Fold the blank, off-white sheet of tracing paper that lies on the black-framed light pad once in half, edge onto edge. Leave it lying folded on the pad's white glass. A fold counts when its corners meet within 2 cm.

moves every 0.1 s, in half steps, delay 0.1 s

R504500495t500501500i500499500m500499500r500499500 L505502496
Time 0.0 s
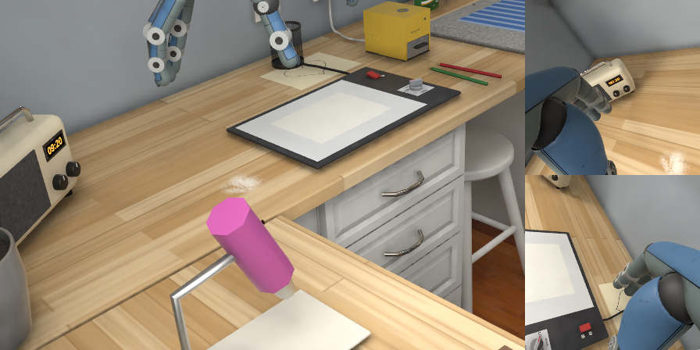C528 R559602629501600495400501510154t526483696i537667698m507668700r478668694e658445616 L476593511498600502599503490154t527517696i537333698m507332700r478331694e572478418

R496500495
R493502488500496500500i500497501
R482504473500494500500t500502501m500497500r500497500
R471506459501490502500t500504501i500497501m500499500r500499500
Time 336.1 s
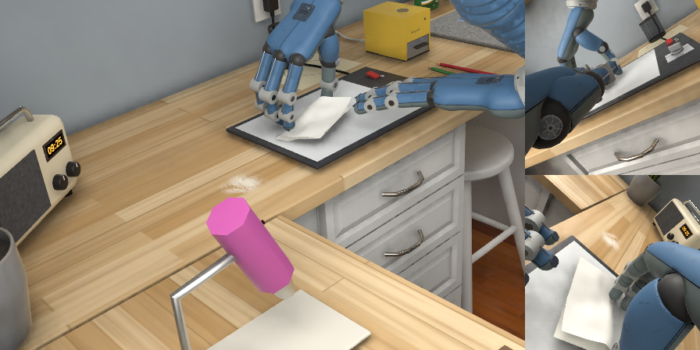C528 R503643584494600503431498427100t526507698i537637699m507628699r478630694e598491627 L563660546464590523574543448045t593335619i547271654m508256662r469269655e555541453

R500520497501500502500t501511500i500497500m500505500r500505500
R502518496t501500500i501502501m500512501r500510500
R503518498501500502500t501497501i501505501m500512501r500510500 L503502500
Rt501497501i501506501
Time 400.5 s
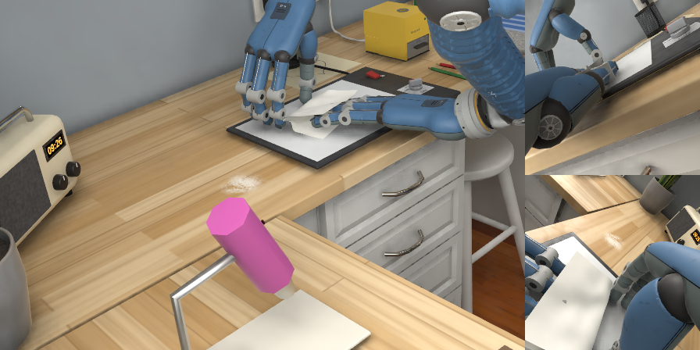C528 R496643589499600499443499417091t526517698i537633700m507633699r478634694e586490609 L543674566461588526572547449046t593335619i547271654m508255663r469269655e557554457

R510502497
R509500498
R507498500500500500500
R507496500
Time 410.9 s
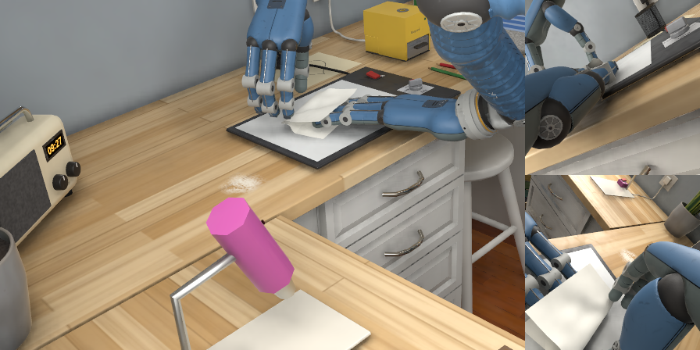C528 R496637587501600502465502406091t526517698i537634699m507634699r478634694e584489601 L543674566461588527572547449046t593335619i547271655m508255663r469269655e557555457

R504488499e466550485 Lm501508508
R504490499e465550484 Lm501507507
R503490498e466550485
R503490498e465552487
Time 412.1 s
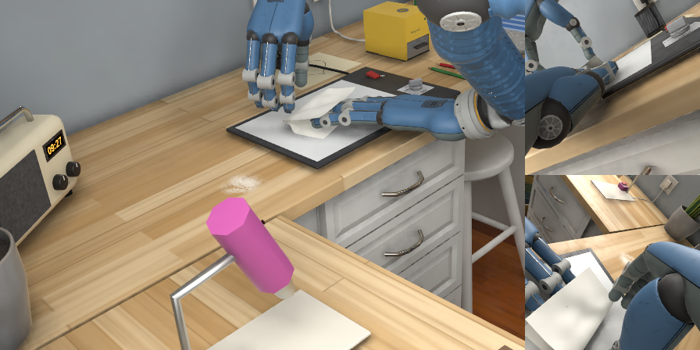C528 R497634586501600502466502406091t526517698i537634699m507634699r478634694e585487601 L543675566461588526572547449046t593335619i547270654m508255662r469269655e557554457

R506500498502506499500
R510500497502514499500 Li499503502m501507509
R512500496503520500500 Li499502503
R515500496503522500500
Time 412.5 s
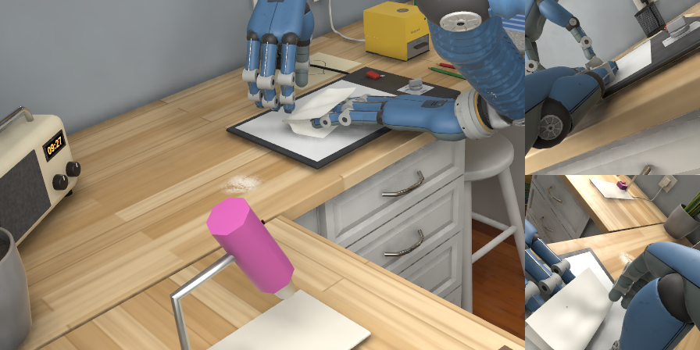C528 R497634586502600502462502407091t526517698i537634699m507634699r478634694e586485601 L543675566461588526572547449046t593335619i547271653m508255662r469269655e557555457

R513500497503524500500 Li500502503m500505506
R513500497503524500500
R515502496503524500500
R515504496503524500500e477528490 Lm501506506
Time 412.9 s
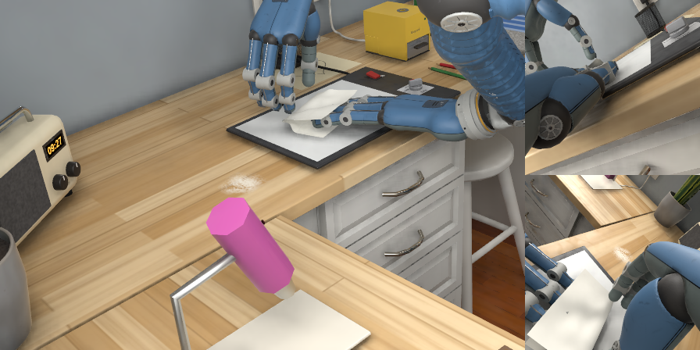C528 R499634586502600503452504412091t526517698i537634699m507634699r478634694e588482600 L543675566461588527572547449046t593335619i546271654m508255663r469269655e557555457

R515504496503524500500 L500514497
R513504497503522500500
R513506500502518499500 Lm501507507
R510506500500512500500 Lm501508507
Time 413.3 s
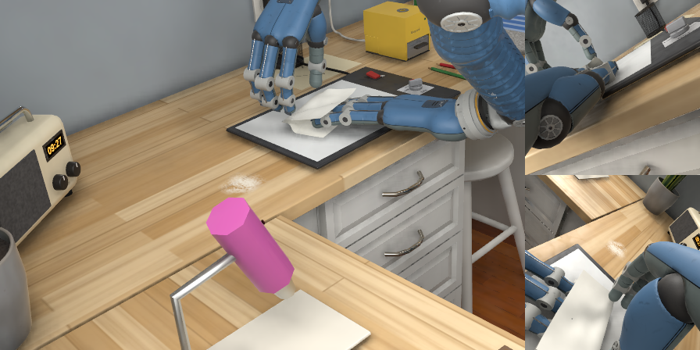C528 R501634586503600505441505419091t526517698i537634699m507634699r478634694e590479601 L543675566461588527572547449046t593335619i546271654m508255662r469269655e557555457

R507508500500508500500
R506510501 Li501502503
R504510499501504502500 Lm501507508
R504508499
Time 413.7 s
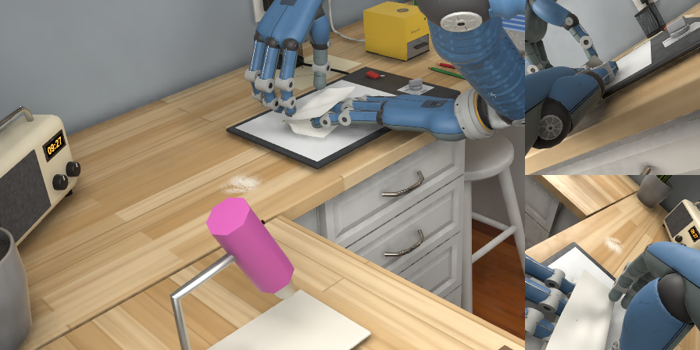C528 R502636586503600505437506423091t526517698i537634699m507634699r478634694e591479602 L543675566461588527572547449046t593335619i547271654m508256662r469269655e557555457

R504508499 Li501502502
R504506502498502501500 Li501503502m501509510
Lm500509510
hold
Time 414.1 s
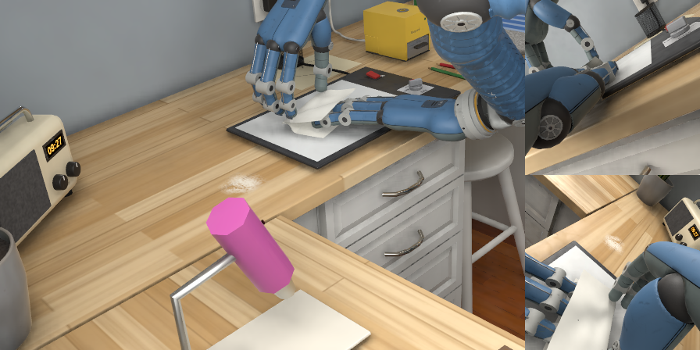C528 R503637585503600505436506424091t526517698i537634699m507634699r478634694e591479603 L543675566461588527572547449046t593335619i547271654m508255662r469269655e557555457

Li500502503m500508509
Li500503504
R503502500 Li500503503
Li500502502
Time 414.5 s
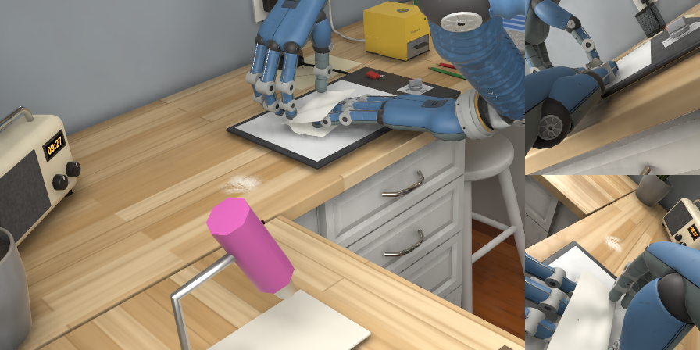C528 R503637586503600504436505424091t526517698i537634699m507634699r478634694e591480604 L543674566461588527572547449045t593335619i547272655m508256663r469269655e557555457

hold
Li499502503m500507508
L502514496
L502508496
L502504496i500502502
L502500496
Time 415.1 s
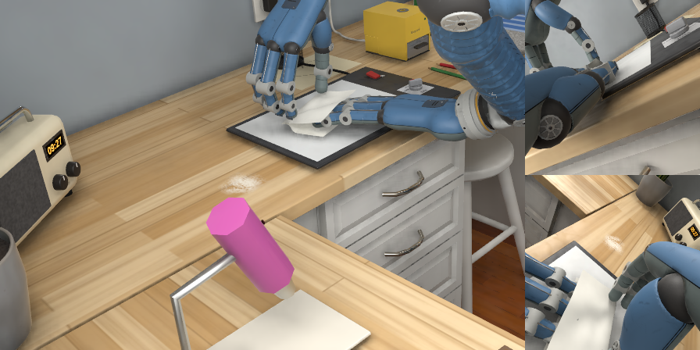C528 R503637586503600504436505424091t526517698i537634699m507634699r478634694e591480604 L543674566461588526572547449045t593335619i547272655m507256664r469269655e557554457

L502496496
L502494496i500501501m501506506
L502494496
Li500499499m501504504
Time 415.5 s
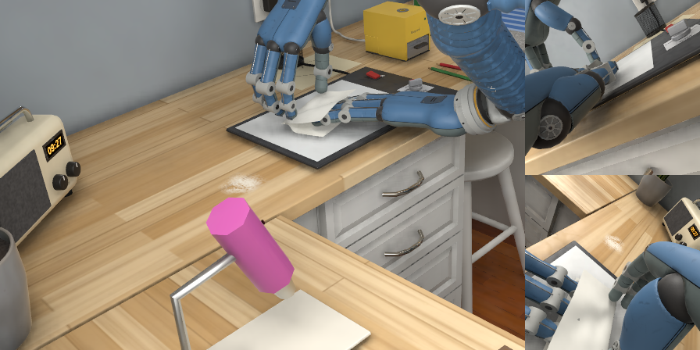C528 R503637586503600504436505424091t526517698i537634699m507634699r478634694e591480604 L543673565462589525573545448043t593335619i547273656m508258665r469269655e557552457

Li500498498
Lm500502502
Lm500501502
Lm500501501
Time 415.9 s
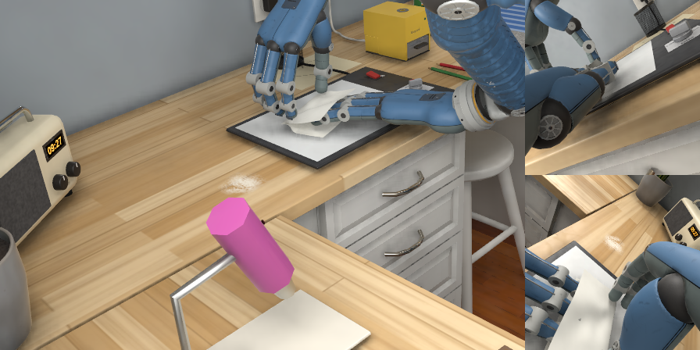C528 R503637586503600504436505424091t526517698i537634699m507634699r478634694e591480604 L543672565463590524573544448044t593335619i547271654m508258665r469269655e557551457

Lm500501501
Lm500501500
Lm500501500
Lm500500501
L502500499m500500501
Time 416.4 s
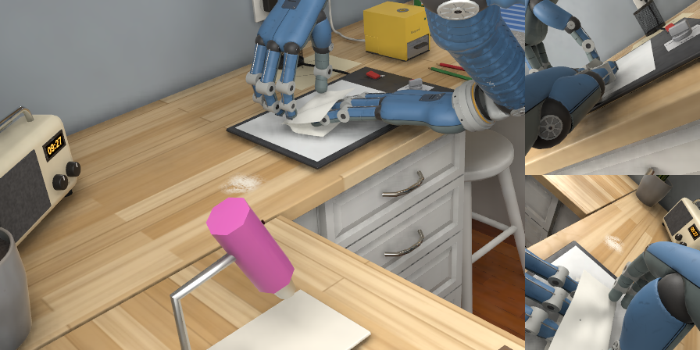C528 R503637586503600504436505424091t526517698i537634699m507634699r478634694e591480604 L543673565464590524573543448045t593335619i547271654m508257663r469269655e557551457

L502496499m500500501
L502492499
hold
L503494498m500499499
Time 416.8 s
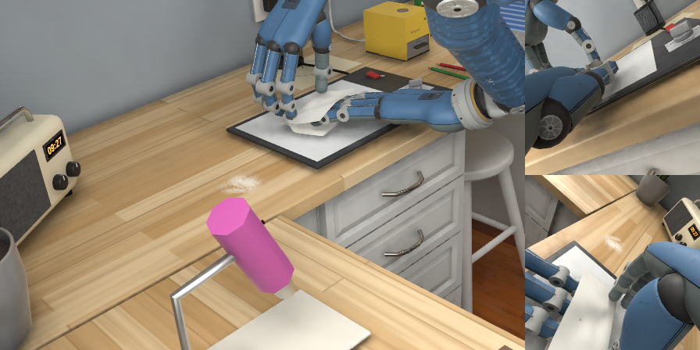C528 R503637586503600504436505424091t526517698i537634699m507634699r478634694e591480604 L543672565464590524574543448045t593335619i547271654m508256664r469269655e557550457

Lm500499498
L504498499
hold
hold
